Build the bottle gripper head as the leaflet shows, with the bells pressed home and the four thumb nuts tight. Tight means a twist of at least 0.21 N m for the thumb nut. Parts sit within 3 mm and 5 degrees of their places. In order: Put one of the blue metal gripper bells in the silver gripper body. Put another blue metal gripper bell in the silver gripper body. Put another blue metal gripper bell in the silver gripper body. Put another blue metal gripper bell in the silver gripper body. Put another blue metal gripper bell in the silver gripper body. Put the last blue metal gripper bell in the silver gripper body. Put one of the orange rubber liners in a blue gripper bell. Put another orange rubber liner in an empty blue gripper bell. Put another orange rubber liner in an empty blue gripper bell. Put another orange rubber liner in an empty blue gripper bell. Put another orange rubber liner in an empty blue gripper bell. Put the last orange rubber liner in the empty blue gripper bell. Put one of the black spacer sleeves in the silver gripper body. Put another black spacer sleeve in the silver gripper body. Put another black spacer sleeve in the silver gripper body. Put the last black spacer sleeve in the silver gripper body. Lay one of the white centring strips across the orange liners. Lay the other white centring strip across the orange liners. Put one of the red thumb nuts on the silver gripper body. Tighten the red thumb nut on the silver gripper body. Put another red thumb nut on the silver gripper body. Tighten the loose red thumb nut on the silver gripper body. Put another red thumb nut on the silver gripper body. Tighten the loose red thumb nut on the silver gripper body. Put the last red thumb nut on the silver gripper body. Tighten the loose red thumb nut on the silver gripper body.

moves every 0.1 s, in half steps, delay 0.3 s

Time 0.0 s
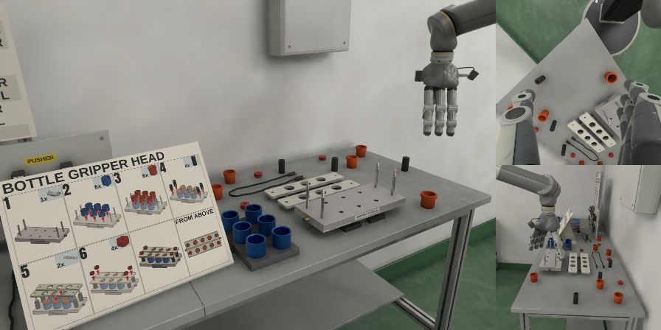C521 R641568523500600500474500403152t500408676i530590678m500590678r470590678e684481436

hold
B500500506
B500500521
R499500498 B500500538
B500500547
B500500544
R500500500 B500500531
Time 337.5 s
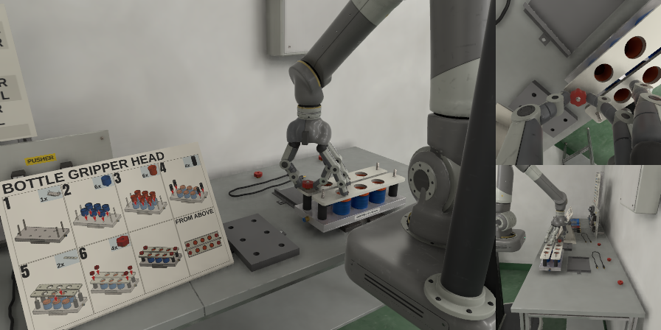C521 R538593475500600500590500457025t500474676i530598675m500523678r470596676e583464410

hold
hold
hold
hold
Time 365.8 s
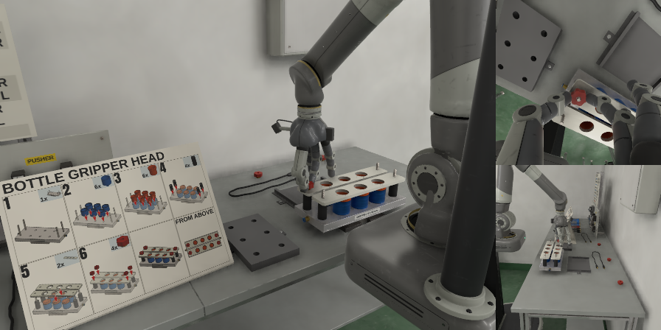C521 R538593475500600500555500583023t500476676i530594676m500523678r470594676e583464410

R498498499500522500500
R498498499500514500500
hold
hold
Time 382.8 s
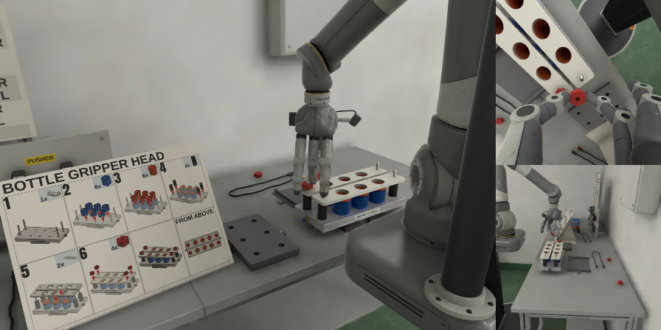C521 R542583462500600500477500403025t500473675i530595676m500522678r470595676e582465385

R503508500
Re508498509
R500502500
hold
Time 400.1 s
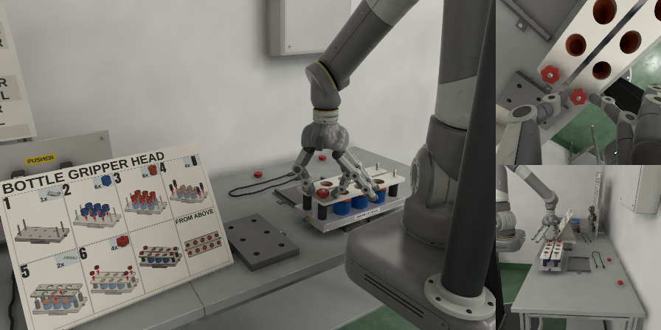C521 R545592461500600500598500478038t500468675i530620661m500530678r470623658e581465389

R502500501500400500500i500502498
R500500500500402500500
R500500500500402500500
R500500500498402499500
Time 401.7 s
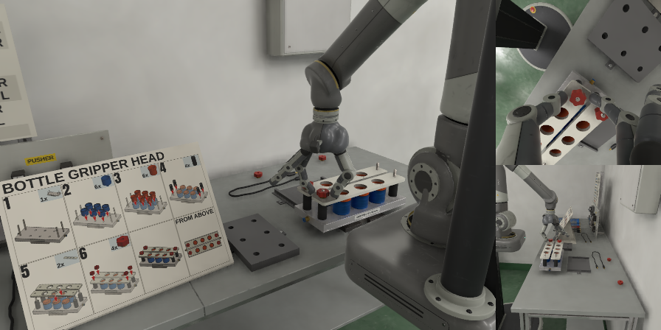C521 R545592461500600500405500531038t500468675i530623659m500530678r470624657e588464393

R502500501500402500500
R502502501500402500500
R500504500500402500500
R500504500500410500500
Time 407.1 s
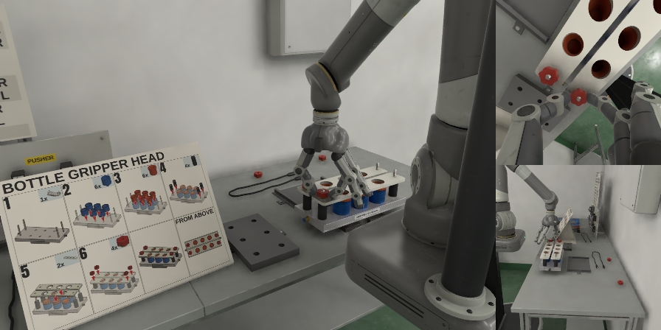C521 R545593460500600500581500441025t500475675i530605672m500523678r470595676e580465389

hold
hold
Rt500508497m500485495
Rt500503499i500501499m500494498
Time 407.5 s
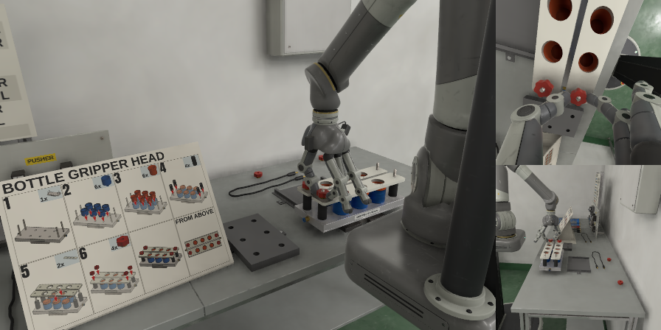C521 R545593461500600500564500423025t500474675i530605672m500523678r470595676e578465388

Rt500499500i500501500m500501500
Rt500498500i500501500m500502500
Rt500497500m500503500
Rt500496500m500503500
R500500500i500501499m500504500r500502499
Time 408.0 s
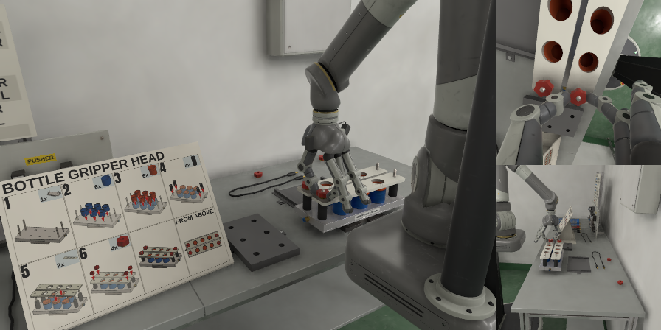C521 R545593461500600500565500424029t500473676i530605673m500525678r470595676e578465388

Ri500509494r500514492
Rt500498500i500511493r500517491
Ri500517487r500516490
Ri500511491r500516489
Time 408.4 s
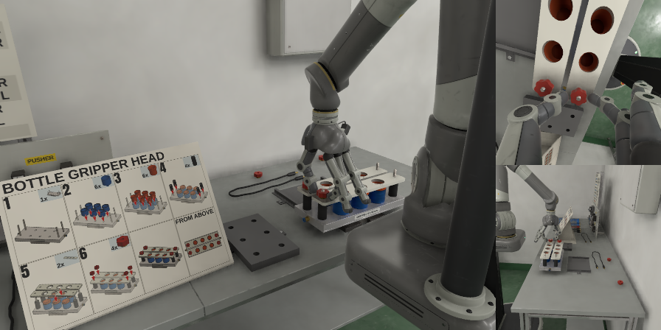C521 R544593461500600500565500424036t500469676i530605672m500529678r470599675e578465388

R500500500500482500500i500507494r500513490
R500498500500460500500i500506495
R500498500500434500500r500504497
R500496500500414500500i500505496
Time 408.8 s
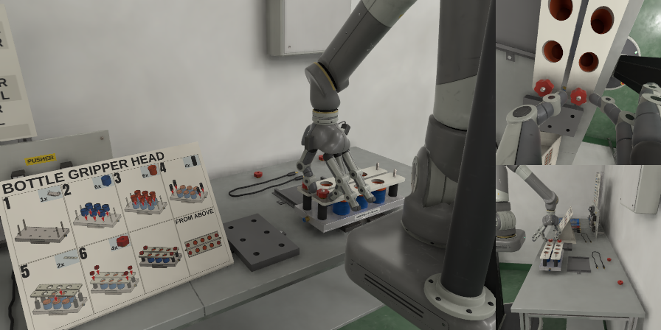C521 R544593461500600500569500427038t500468676i530616665m500530678r470621661e578465388

R500498500500404500500i500505496
R500498500500400500500i500505496
R500498500500400500500i500505496
R500498500500400500500
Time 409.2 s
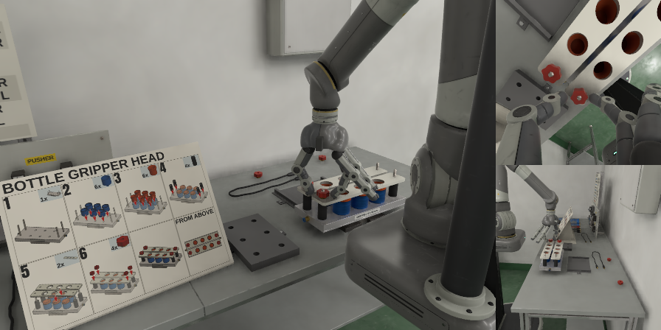C521 R544592461500600500598500480038t500468676i530620661m500530678r470623658e581465389

R500500500500400500500r500502498
R500500500499400502500i500502498
R501500498499400502500
R501500498500400500500
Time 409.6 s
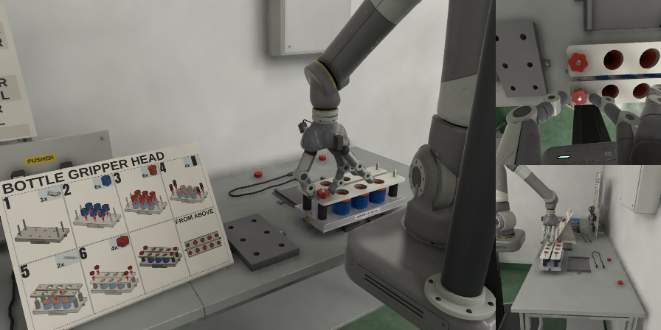C521 R544592461500600501584500554038t500468676i530623659m500530678r470623658e584464391

R501500498501400498500
R502500501500400500500
R502500501498402499500
R500500503500402500500
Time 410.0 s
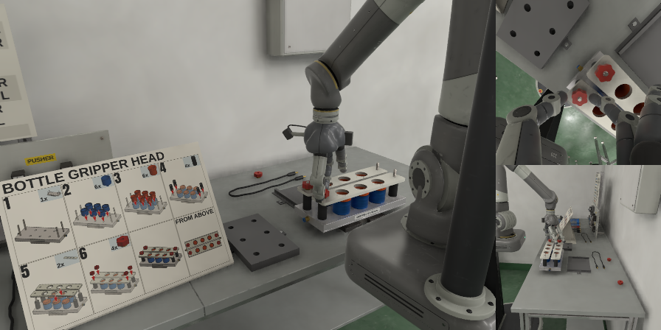C521 R545592460500600500513500599038t500468676i530623659m500530678r470623659e586464392

R499500502500400500500
R498500499500400500500
R500500500500400500500
R500502500500400500500
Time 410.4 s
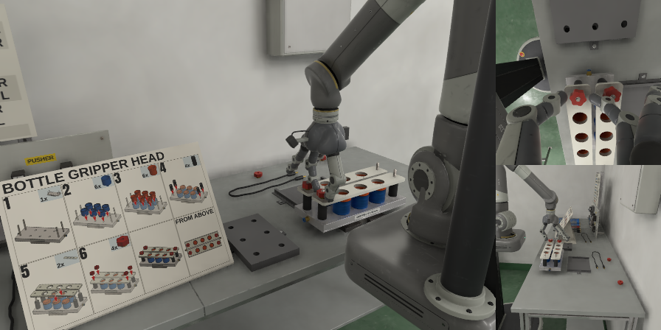C521 R545592461500600500448500585038t500468676i530623659m500530678r470623659e587464393

R500502500500402500500
R500502500500402500500
R503504500500418500500
R503504500500440500500
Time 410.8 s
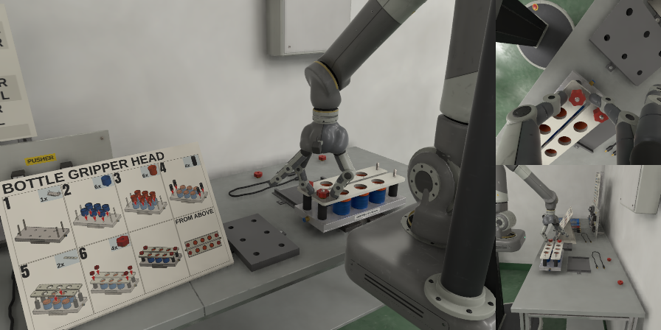C521 R544592461500600500403500525038t500468676i530623659m500530678r470623659e588464395

R500502500501466498500
R499500502501488498500
hold
Rt500502500i500502498m500497500r500502498
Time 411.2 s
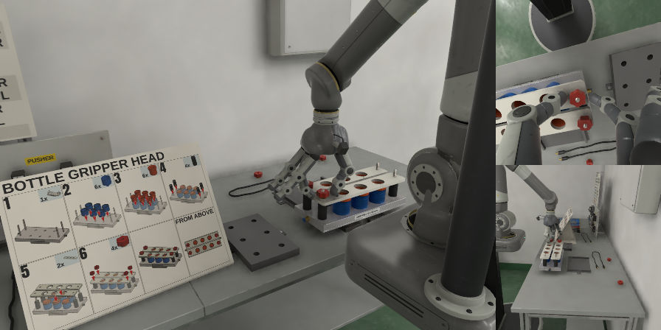C521 R545593461500600500403500478038t500468676i530623659m500530678r470623659e589464395

Rt500504500m500495500
Rt500504500m500495500
Rt500504500m500495500
Rt500499500m500495500
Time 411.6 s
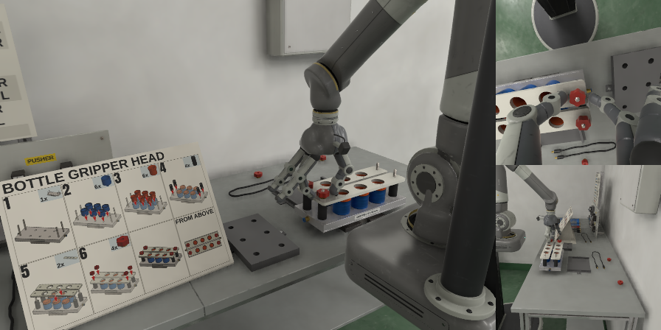C521 R545593461500600500403500477035t500469676i530622659m500527678r470622659e589464395

Rt500499500m500495500
Rt500502500m500496499
Rt500511497i500500499m500485494r500499500
Rt500519494i500496503m500474488r500496503
Rt500521492i500493506m500470486r500493505
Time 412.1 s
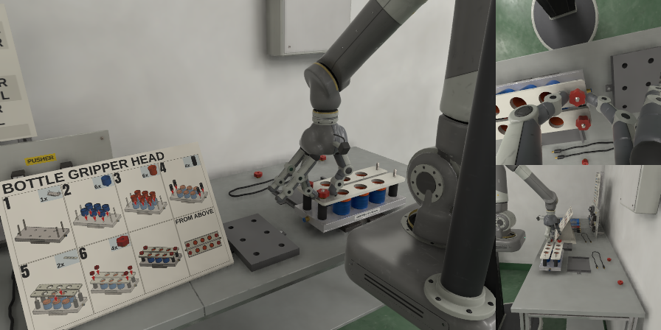C521 R544593461500600500403500477029t500470676i530622660m500522679r470622659e589464395

Rt500521492i500494505m500469486r500494504
Ri500495503r500496503
Ri500496503
Ri500498502r500501499
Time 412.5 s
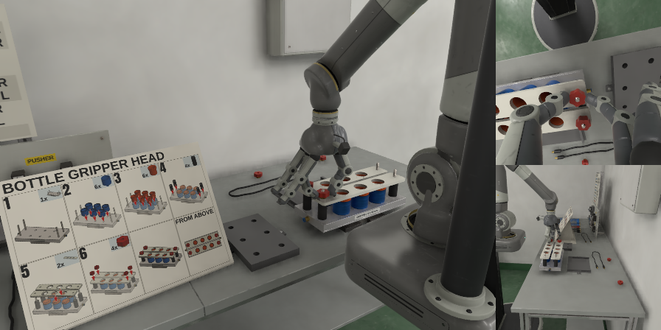C521 R545593461500600500403500477024t500473675i530614666m500521677r470610669e589464396

hold
hold
R501498498500516500500i500498501r500503498
R501498498500536500500i500496502
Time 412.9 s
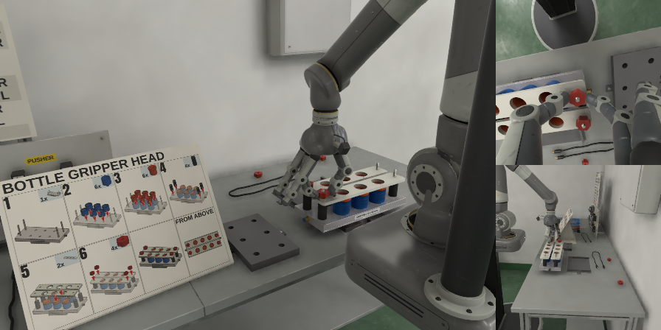C521 R545593461500600500403500477024t500473675i530608670m500521677r470605672e589464396

R501500498500558500500
R501500498500578500500i500496502r500503498e491500493
R501498498500590500500i500495503
R501498498500592500500
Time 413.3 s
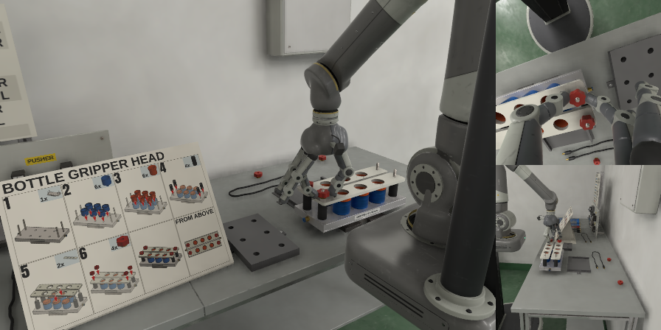C521 R545593461500600500400500503024t500473675i530604672m500521677r470605672e589464395

R500500497499592502500
R500498497499592502500
R500498497500592500500
R500498497500592500500
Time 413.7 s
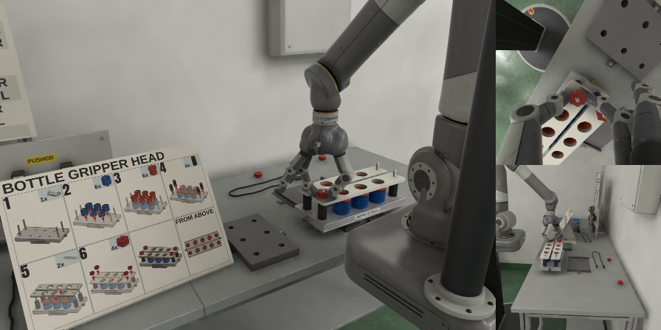C521 R545593461500600500425500566024t500473675i530600675m500521678r470605672e587464394

R500498497500592500500
R498498499500592500500
R497498498500590500500
R498498499500590500500
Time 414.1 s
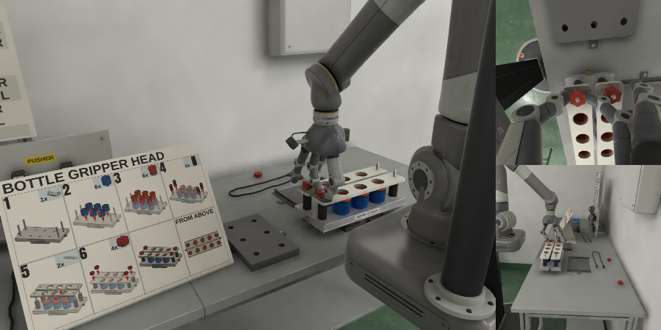C521 R545593461500600500485500599024t500474675i530600675m500522678r470605672e586464394

R498498499500592500500
R497498498499592502500
R497498498499576502500
R498498499500556500500
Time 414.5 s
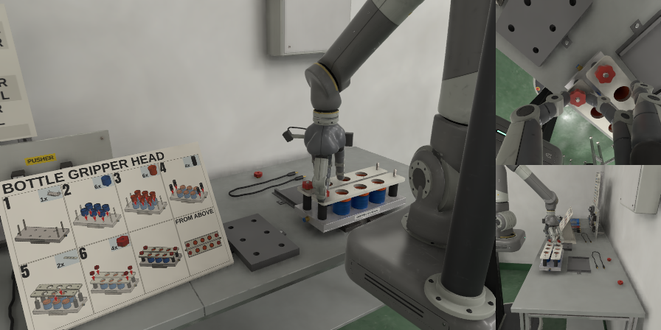C521 R545593461500600500552500586024t500474675i530599675m500522678r470605672e585464393

R497498500500534500500
hold
hold
R497498498500512500500
